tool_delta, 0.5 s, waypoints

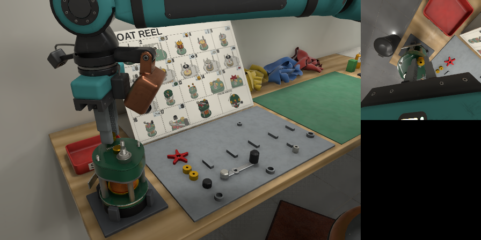R -135 269 432, 0 100 0, 16 0 99, 19. Camera 409, -1 49 87, 100 2 0

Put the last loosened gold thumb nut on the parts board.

R497506457500500504495
